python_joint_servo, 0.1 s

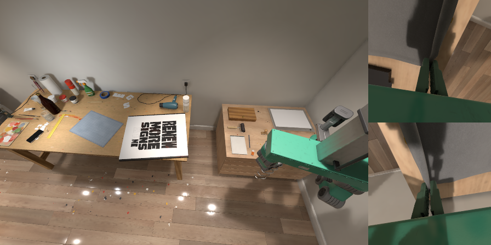R joints 14 -28 77 61 124 138 2, 431 -360 671, 3 -7 -100, 94 34 0, 7. L joints -48 16 29 69 126 143 103, 369 -184 672, 2 -7 -100, -94 -34 0, 6. Torso joints 54. Base. Camera -625 599 2040, 55 24 -80, 37 -93 -2
right.servo_j([0.248, -0.488, 1.349, 1.065, 2.164, 2.407, 0.040])
right.gripper.move(0.007)
left.servo_j([-0.836, 0.271, 0.511, 1.212, 2.196, 2.495, 1.790])
left.gripper.move(0.006)
torso.move(0.054)
base.move(0.000, 0.000, 0.000)

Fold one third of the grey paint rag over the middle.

right.servo_j([0.208, -0.349, 1.253, 0.988, 2.203, 2.351, 0.122])
right.gripper.move(0.005)
left.servo_j([-0.783, 0.323, 0.452, 1.171, 2.264, 2.406, 1.800])
